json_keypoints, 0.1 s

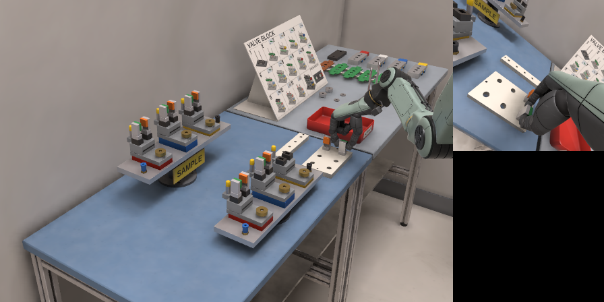R 401 -487 916, 0 0 -100, 97 -23 0, 8, tips 19 37 149, 21 75 150, 8 52 89, -13 48 80. Base. Camera 228 1074 1763, 29 -82 -50, -94 -34 0
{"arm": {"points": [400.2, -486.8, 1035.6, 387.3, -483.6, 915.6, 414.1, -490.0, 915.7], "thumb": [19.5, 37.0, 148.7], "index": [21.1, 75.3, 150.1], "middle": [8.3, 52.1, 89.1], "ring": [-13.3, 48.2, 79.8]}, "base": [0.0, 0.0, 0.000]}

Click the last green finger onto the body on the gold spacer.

{"arm": {"points": [400.5, -486.5, 1035.1, 391.2, -484.2, 915.1, 410.6, -488.9, 915.2], "thumb": [20.5, 43.0, 146.7], "index": [22.1, 70.3, 148.1], "middle": [8.3, 52.1, 87.1], "ring": [-13.3, 48.2, 77.8]}, "base": [0.1, 0.0, 0.000]}
